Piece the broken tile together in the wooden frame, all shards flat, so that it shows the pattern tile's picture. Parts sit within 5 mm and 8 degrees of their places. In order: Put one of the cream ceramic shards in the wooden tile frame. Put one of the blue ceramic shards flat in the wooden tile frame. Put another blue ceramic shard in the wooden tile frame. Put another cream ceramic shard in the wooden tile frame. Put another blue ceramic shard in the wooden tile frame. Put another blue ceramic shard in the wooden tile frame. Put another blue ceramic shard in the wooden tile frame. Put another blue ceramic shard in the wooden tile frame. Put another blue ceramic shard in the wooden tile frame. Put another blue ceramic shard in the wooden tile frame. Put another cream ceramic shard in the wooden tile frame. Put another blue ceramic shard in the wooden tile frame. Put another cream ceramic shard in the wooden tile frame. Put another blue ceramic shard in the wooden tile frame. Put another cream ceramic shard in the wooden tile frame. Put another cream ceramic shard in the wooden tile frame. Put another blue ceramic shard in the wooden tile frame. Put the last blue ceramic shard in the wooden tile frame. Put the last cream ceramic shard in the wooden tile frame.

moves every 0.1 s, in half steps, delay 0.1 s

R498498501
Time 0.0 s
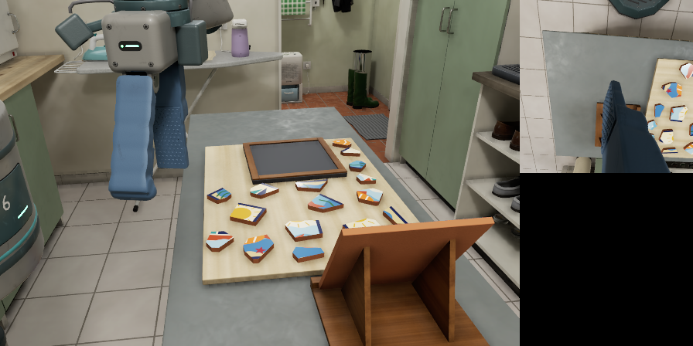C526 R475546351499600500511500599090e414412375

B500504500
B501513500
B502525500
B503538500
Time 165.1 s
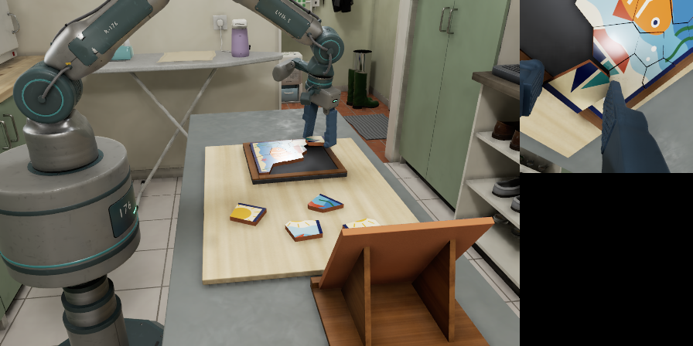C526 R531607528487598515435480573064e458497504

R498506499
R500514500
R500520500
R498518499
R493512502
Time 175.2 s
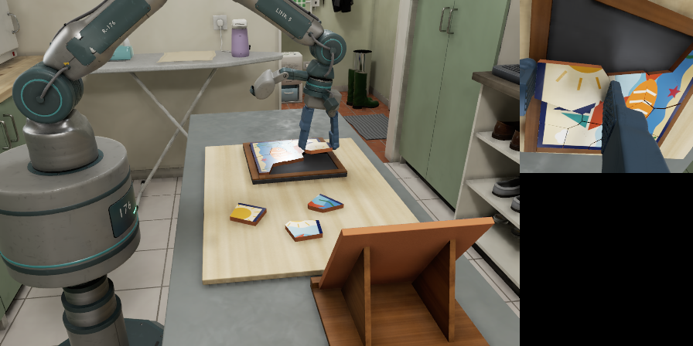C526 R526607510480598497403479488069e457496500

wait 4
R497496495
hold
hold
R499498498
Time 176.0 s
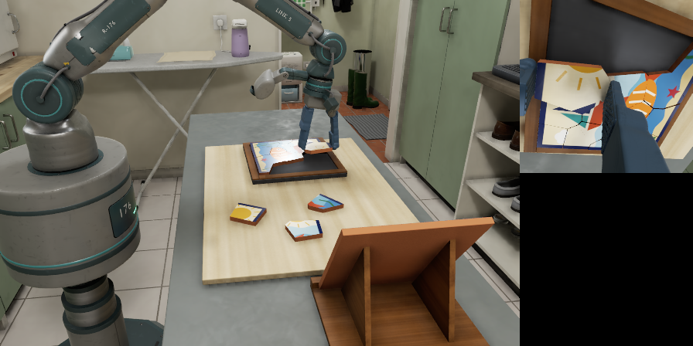C526 R526607509480598497403479488069e457495500

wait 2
R498506499501498498500
R498514499501496498500
R496520499
R496518499
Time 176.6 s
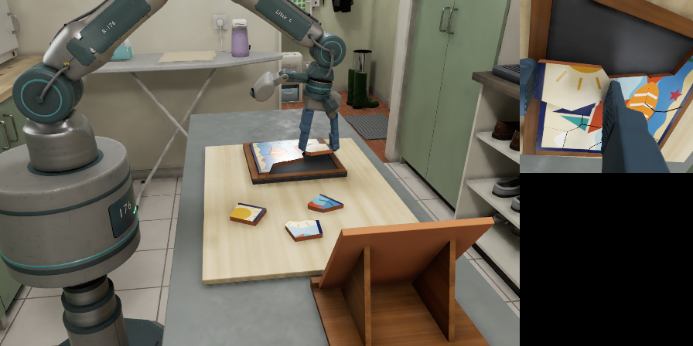C526 R526609509480598497403480486069e458496500

R495512503
R492504506
R493500504
hold
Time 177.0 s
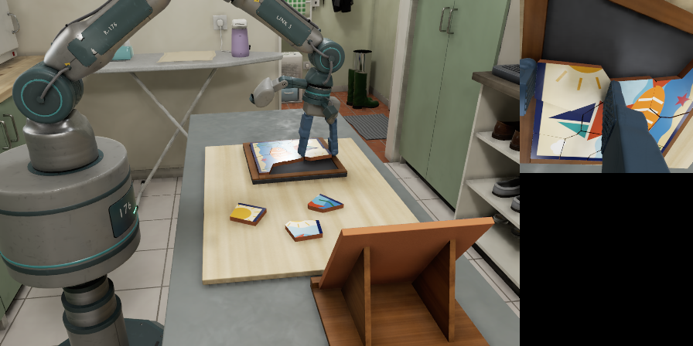C526 R525612510480598497403480486069e458497501

R498498499
R498498499500500500514
R498498499500500500503
hold
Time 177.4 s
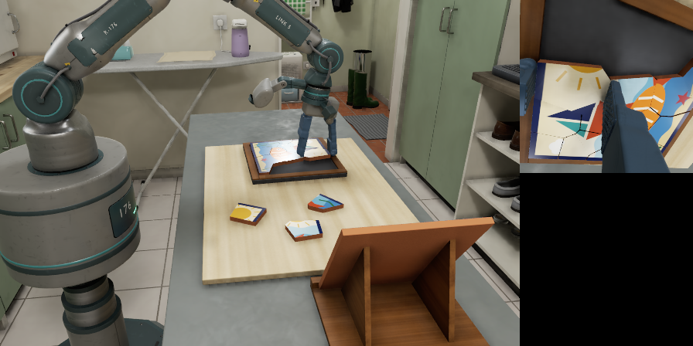C526 R525612510480598497403480486069e458497501

hold
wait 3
R496490499
R497482497
R497470497
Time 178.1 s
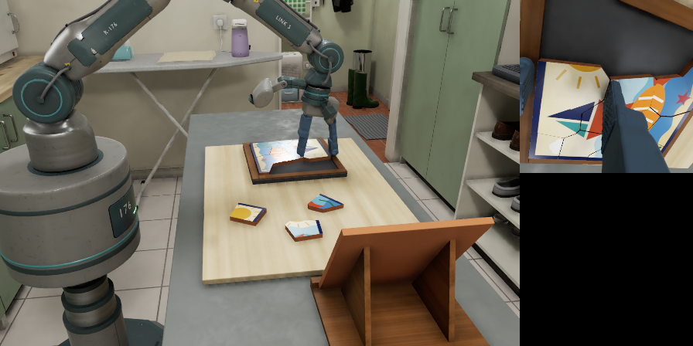C526 R525612510480598497403480486072e458497501

R498466491500498500490
R497468468500492500500
R496476436500484500500
R495486396500472500500
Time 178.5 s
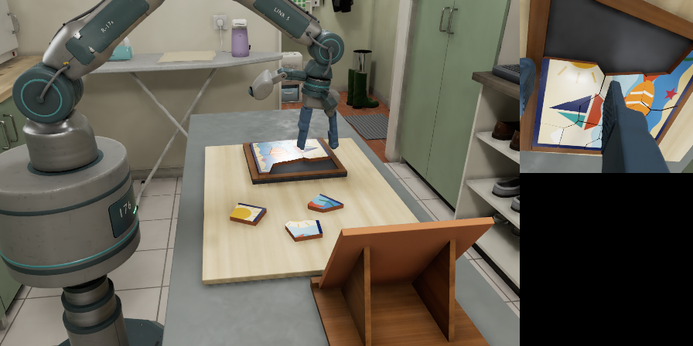C526 R525606508480598497403480484064e456494500

R495494369500464500500
R493498354498460499500
R492498350498460499500
R493500352498460499500
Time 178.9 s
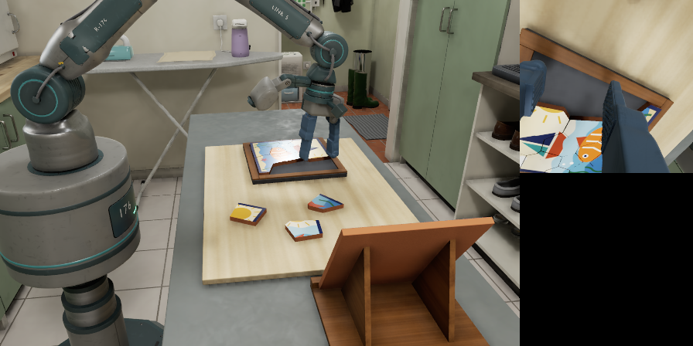C526 R524605484481598493409480462062e455492489

R494504358498460499500
R496510380496466499500
R496516407496474499500
R498514443499484498500
